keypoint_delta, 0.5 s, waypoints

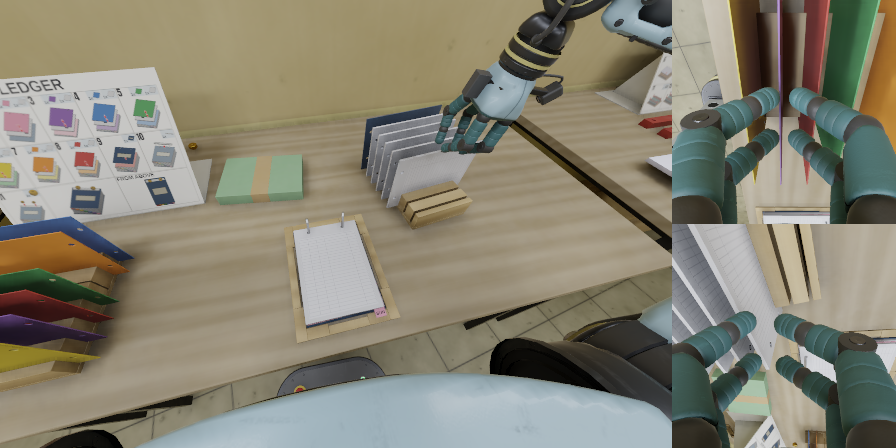R 218 247 356, -18 98 10, 7 11 -99, 12, tips 19 -27 131, 19 1 127, -19 1 127, -19 -27 131. L -510 266 55, 0 100 0, -22 0 98, 6, tips 19 11 131, 19 -11 131, -19 -11 131, -19 11 131. Base. Camera 447, 0 80 59, 100 0 0

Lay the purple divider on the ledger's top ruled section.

R506518518510486548527501546t500499499i500500499m500500500r500500500 L500500500499500504501500496t500500500i500500500m500499500r500500500 B500500500
